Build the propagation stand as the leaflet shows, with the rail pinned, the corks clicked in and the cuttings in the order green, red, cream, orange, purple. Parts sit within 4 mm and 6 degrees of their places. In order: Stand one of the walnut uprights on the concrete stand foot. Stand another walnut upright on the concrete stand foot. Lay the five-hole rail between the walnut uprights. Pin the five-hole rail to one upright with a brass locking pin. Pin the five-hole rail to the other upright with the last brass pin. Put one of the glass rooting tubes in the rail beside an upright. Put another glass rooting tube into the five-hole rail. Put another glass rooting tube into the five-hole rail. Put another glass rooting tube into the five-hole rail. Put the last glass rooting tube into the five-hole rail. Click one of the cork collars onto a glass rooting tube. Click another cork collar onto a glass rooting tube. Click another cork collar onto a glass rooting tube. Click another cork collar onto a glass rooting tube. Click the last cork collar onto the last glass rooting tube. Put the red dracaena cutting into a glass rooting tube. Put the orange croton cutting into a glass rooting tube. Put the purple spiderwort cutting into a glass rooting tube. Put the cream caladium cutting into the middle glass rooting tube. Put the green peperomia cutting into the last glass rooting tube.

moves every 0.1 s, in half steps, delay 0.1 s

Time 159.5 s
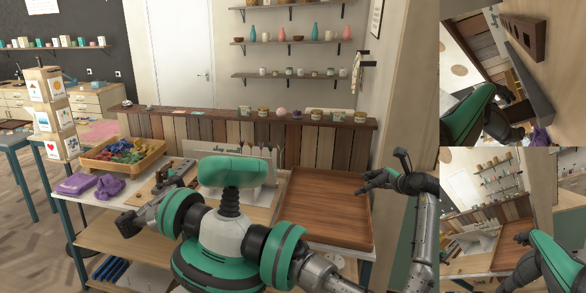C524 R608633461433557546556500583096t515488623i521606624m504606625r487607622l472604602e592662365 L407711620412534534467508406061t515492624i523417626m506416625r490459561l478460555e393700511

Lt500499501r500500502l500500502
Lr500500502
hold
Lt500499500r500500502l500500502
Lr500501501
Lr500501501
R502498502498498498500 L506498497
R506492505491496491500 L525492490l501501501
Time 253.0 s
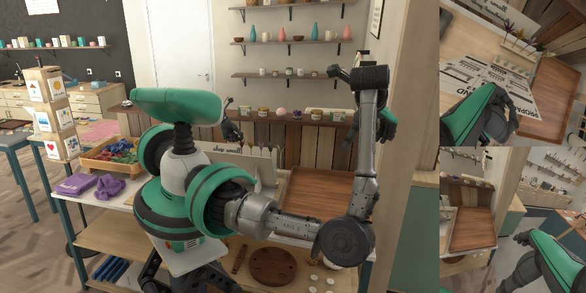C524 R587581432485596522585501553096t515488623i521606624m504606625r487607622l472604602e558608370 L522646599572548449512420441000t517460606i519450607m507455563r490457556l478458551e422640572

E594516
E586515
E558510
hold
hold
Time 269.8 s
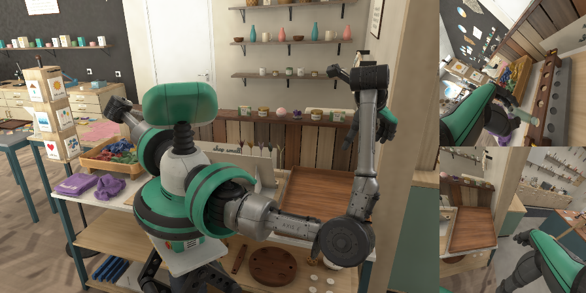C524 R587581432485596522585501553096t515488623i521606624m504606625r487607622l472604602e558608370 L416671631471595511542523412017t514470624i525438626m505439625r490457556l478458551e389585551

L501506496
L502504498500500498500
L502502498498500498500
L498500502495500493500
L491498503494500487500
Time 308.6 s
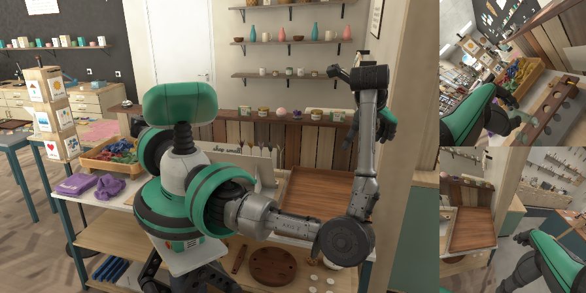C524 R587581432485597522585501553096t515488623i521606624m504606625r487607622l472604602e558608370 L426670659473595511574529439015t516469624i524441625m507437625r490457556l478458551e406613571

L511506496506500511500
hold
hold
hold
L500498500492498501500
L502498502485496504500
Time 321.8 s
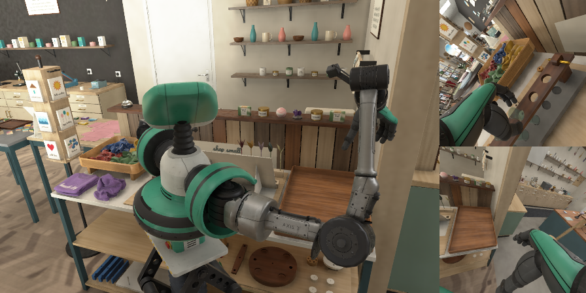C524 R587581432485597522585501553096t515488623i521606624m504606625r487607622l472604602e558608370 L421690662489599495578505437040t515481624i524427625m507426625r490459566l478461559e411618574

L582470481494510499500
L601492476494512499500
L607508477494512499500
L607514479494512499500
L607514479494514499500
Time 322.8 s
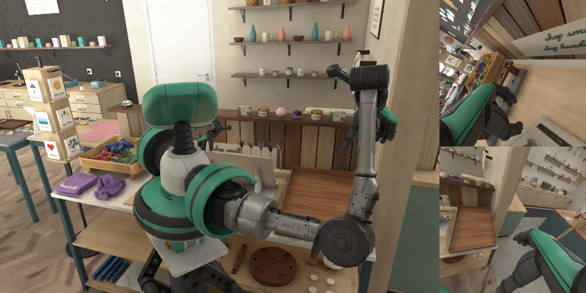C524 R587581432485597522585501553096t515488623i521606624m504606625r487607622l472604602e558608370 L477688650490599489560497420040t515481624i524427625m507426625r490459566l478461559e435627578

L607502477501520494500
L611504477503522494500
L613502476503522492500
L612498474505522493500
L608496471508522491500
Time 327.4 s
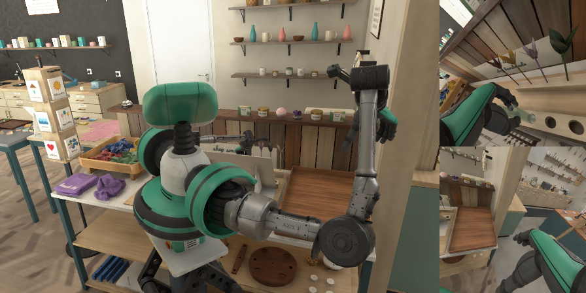C524 R587581432485596522585501553096t515488623i521606624m504606625r487607622l472604602e558608370 L528694638501600501524500403017t515469624i523436625m507438625r490459557l478459552e457632575

L497424504498498498500t502482494i499510497
L493408507495494495500r499499499
L482398511491492494500m500508497r500499499
L471398514489490492500
L458404524489488490500t503480493i498511496
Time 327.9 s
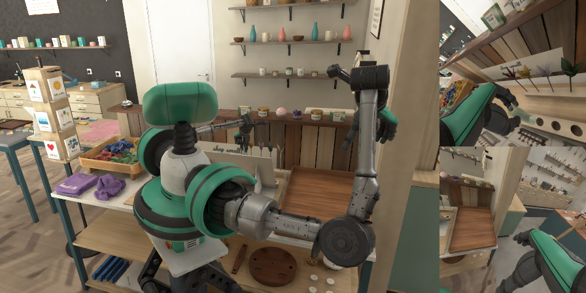C524 R587581432485596522585501553096t515488623i521606624m504606625r487607622l472604602e558608370 L525671640504600496529495404017t514469624i524436625m506438625r490458556l478458551e453624578

L446412532488488488500e470464509
L433426540488486488500e468466509
L422438544489486490500e465472506
L413450547491486492500
L405460547493486495500
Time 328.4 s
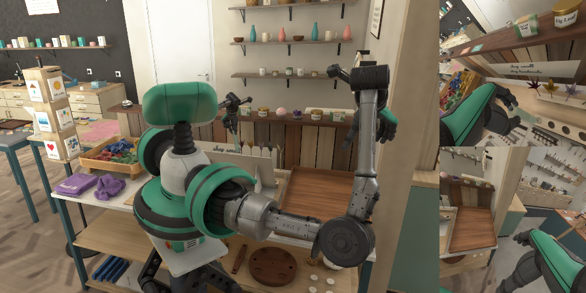C524 R587581432485596522585501553096t515488623i521606624m504606625r487607622l472604602e558608370 L508650649516598487539482410017t514468624i524436625m506438625r490457556l478458551e444616580

L401472547496490499500
L402484545500492502500
L404492543503494507500
L402500541504498511500
L403508539508502513500
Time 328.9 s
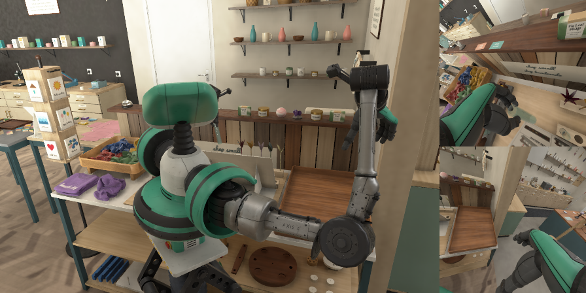C524 R587581432485596522585501553096t515488623i521606624m504606625r487607622l472604602e558608370 L481645661516598487547481414017t514468624i524436625m506438625r490457556l478458551e433614579

L401516535510504516500
L398522528511506520500
L397524524513510522500
L398528520514514525500
L400534514514518529500
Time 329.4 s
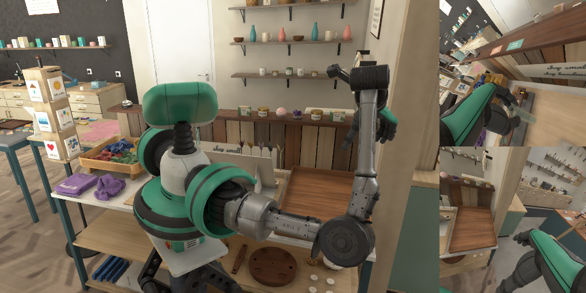C524 R587581432485596522585501553096t515488623i521606624m504606625r487607622l472604602e558608370 L452650670497600496543498410017t514468624i524436625m506438625r490457556l478458551e417614576

L412542508514520529500
L426544504514520527500
L451546500509516520500
L476544500504510511500
L492540499503504505500
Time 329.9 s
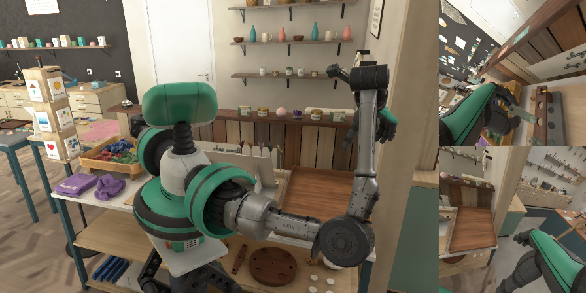C524 R587581432485596522585501553096t515488623i521606624m504606625r487607622l472604602e558608370 L433661672476597509526515405017t514468624i524436625m506438625r490457556l478458551e405612571

L500534500
L502520500
L500506500
hold
hold
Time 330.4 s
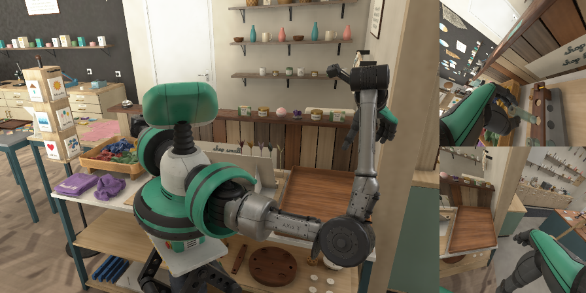C524 R587581432485596522585501553096t515488623i521606624m504606625r487607622l472604602e558608370 L432668672474596510524517405017t514468624i524436625m506438625r490457556l478458551e405612571

L498506498500500498500
L498514498500502498500
L500516498
L502512498
L502506498500500498500
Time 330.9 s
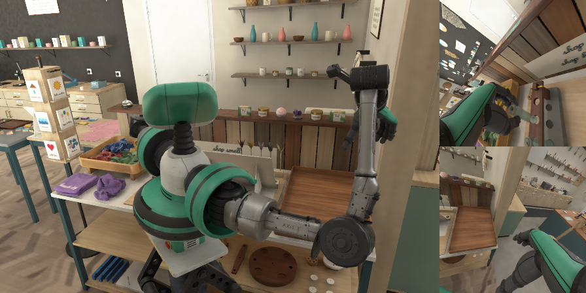C524 R587581432485596522585501553096t515488623i521606624m504606625r487607622l472604602e558608370 L431671672475596511524517404017t514468624i524436625m506438625r490457556l478458551e405612571

L502502498499500496500
L498498502497500491500
L491496505496500487500
L481498507493500483500
L474500510490500476500
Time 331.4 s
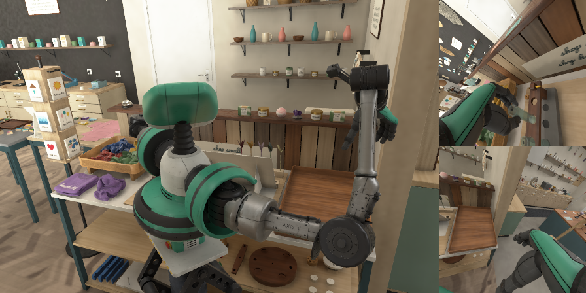C524 R587581432485596522585501553096t515488623i521606624m504606625r487607622l472604602e558608370 L431672672482598508525513404017t514468624i524436625m506438625r490457556l478458551e404611570

L469502513490500474500
L469502513492500476500
L481508507494500485500
L491514503
hold
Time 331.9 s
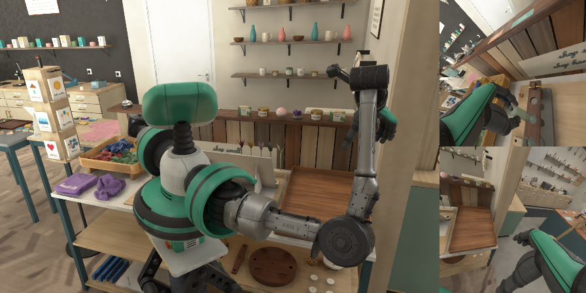C524 R587581432485596522585501553096t515488623i521606624m504606625r487607622l472604602e558608370 L425673674501600501526501403017t514468624i524436625m506438625r490457556l478458551e403611570

L500502500
Li498512496
hold
L500504500
L500524498500498500500
L500544498
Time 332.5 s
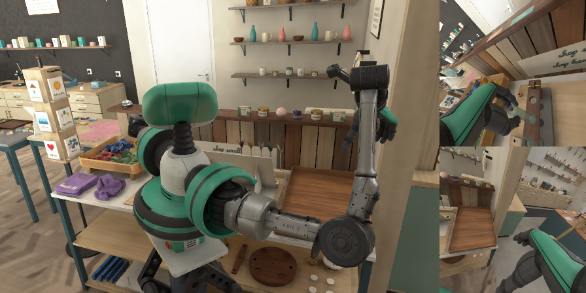C524 R587581432485596522585501553096t515488623i521606624m504606625r487607622l472604602e558608370 L425675674501600501526501403017t514468624i524436625m506438625r490457556l478458551e404612570

L498552498
L498552498
L500548498
L500544500t502481494
L500528498
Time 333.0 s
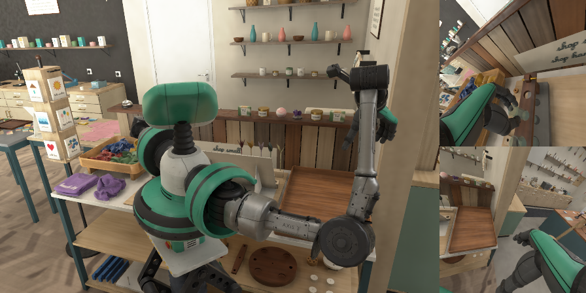C524 R587581432485596522585501553096t515488623i521606624m504606625r487607622l472604602e558608370 L425689674501600501527501404017t514468624i524436625m506438625r490457556l478458551e407615572

hold
hold
hold
L500498500
L500498502
L502498502
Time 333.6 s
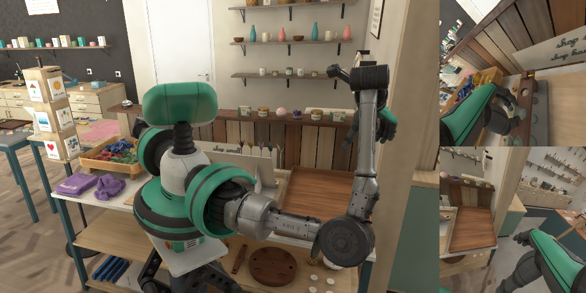C524 R587581432485596522585501553096t515488623i521606624m504606625r487607622l472604602e558608370 L425692674501600501527501404017t514468624i524436625m506438625r490457556l478458551e408616572

L502502502
L502506502
L500508500
L498508500
L498508500
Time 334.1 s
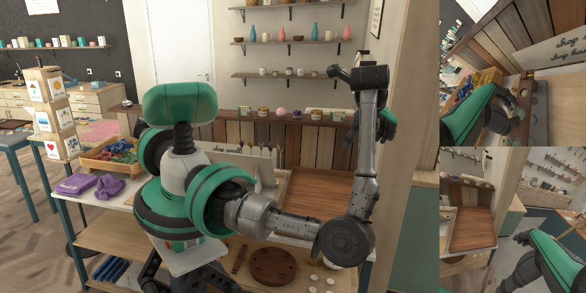C524 R587581432485596522585501553096t515488623i521606624m504606625r487607622l472604602e558608370 L425693674501600501527501404017t514468624i524436625m506438625r490457556l478458551e408617572

L500506500
hold
hold
hold
L500500500t501490497i499506498m500504498
Lt500501500i500501500m500501500
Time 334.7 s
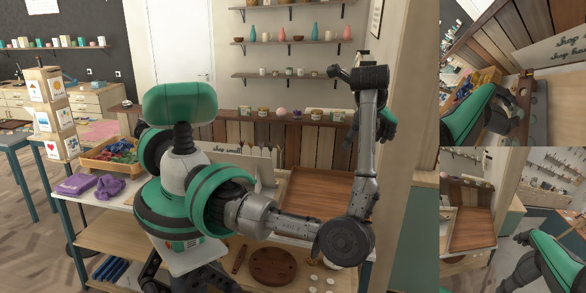C524 R587581432485596522585501553096t515488623i521606624m504606625r487607622l472604602e558608370 L425694675501600501527501404017t514469624i524436625m506438625r490457556l478458551e409617573

Li500499500m500499500
Lt500501500i500498500m500498500
Lt500501500i500497500m500497500
Lt500502500i500497500m500497500
Lt501509500i500492500m500492500r500501504l500501503
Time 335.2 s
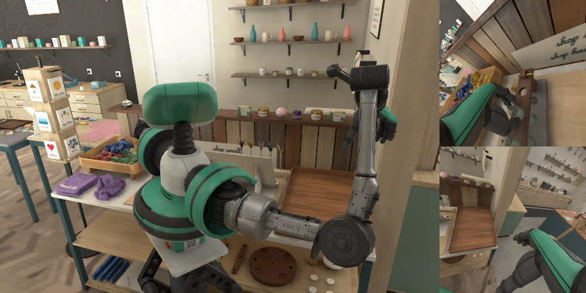C524 R587581432485596522585501553096t515488623i521606624m504606625r487607622l472604602e558608370 L425694675501600501527501404022t514471624i524433625m506435625r490457556l478458551e409617573

Lt501509500m500492500r500501503
Li500495500r500502507l501502506
Lr500501504l500501503
Ll500500503
Lr500500502l500500502
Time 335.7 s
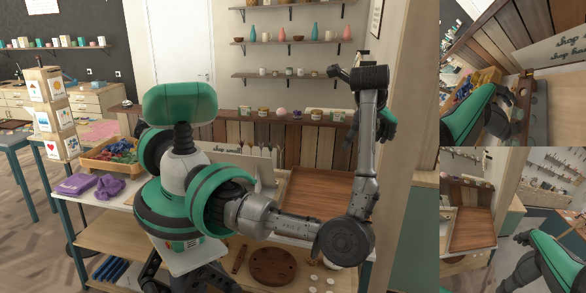C524 R587581432485596522585501553096t515488623i521606624m504606625r487607622l472604602e558608370 L425694675501600501527501404039t515480624i524426625m506427625r490459562l478460557e409617573

Lr500500502
Lr500500502
Lr500500502l501500501
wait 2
L500474498r500500501l500501501
L505448497
L524442492494498501500
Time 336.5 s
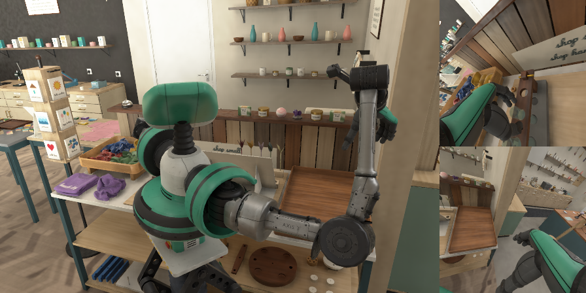C524 R587581432485597522585501553096t515488623i521606624m504606625r487607622l472604602e558608370 L425689674501600501527501404039t515480624i524426625m506427625r490460566l479461559e407615572

L549452484487496504500
L577474476483494507500
L596498471483492507500
L606512469485494506500
L606516469489498504500
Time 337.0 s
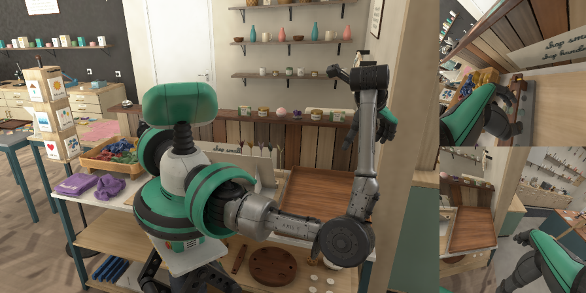C524 R587581432485597522585501553096t515488623i521606624m504606625r487607622l472604602e558608370 L446684667496599488532489406039t515480624i524426625m506427625r490460566l479461560e415619575

L601516466493500505500
L599516463
L599518461500502500500
L600518459504504499500
L601516462509506497500
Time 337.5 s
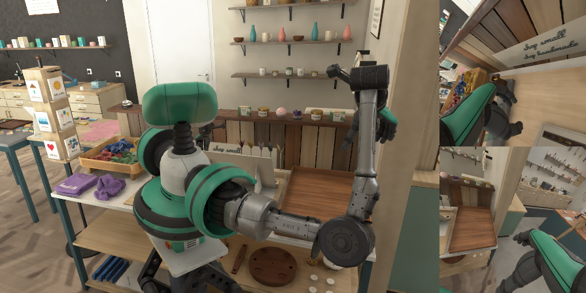C524 R587581432485597522585501553096t515488623i521606624m504606625r487607622l472604602e558608370 L474688658494599486531489406039t515480624i524426625m506427625r490460566l479461560e427624578

L601512462511506496500e536510504
L601506462511506494500e534508501
L601498462513508494500e538510502
L601498462511506494500
L597498465509504493500
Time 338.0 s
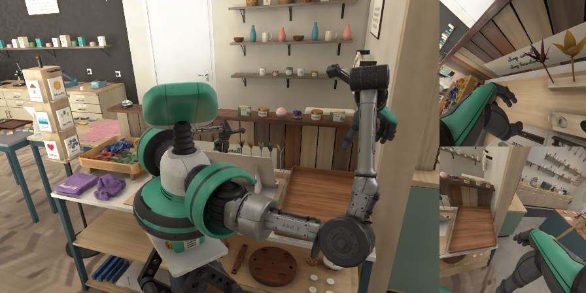C524 R587581432485596522585501553096t515488623i521606624m504606625r487607622l472604602e558608370 L502690648498600498525498403039t515480624i524426625m506427625r490460566l479461560e438627578

L577508472
L554516482
L526512492
L507504497
hold
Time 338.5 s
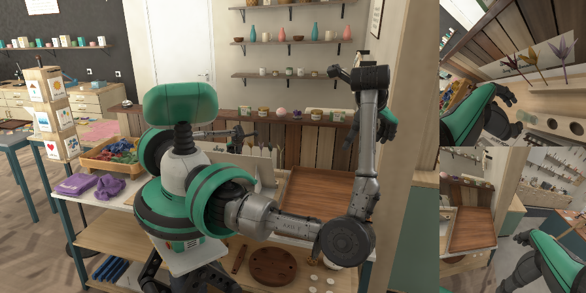C524 R587581432485596522585501553096t515488623i521606624m504606625r487607622l472604602e558608370 L515692644500600500525500403039t515480624i524426625m506427625r490460566l479461560e447630577

hold
L500500500
hold
L500508498
L501520496502500500500
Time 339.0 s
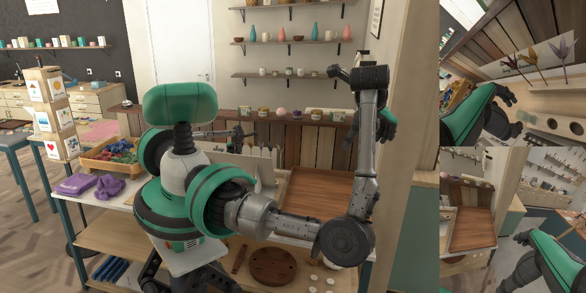C524 R587581432485596522585501553096t515488623i521606624m504606625r487607622l472604602e558608370 L515693644500600500524500403039t515480624i524426625m506427625r490460566l479461560e447631577

L502528498
L502526498
L500524498
L498522498
L498516498
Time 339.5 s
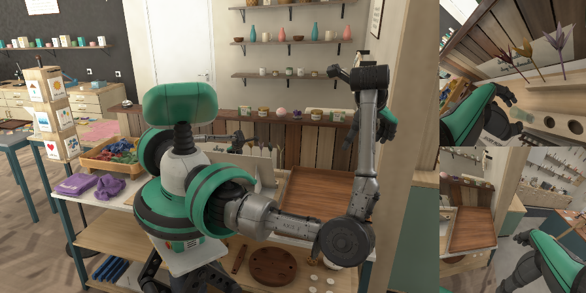C524 R587581432485596522585501553096t515488623i521606624m504606625r487607622l472604602e558608370 L515700643500600500524500403039t515480624i524426625m506427625r490460566l479461560e448633577

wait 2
L500500500
hold
Lt500495500i500504500m500504500
L502500502
Lt500495500i500504500m500504500
Lt500496500i500504500m500504500
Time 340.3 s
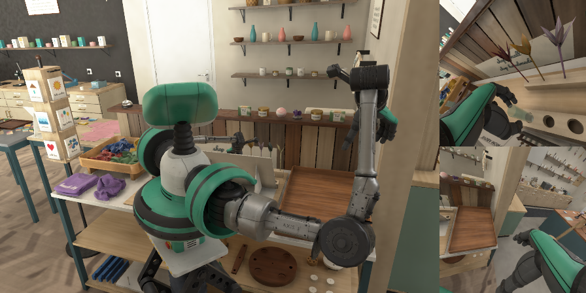C524 R587581432485596522585501553096t515488623i521606624m504606625r487607622l472604602e558608370 L515701643500600500524500403032t515476624i524430625m506430625r490460566l479461560e449634576

Lt500496500i500504500m500504500
Lt500496500i500504500m500504500
Lt500496500i500504500m500504500
Lt500496500i500504500m500504500
Lt500501500i500504500m500502500
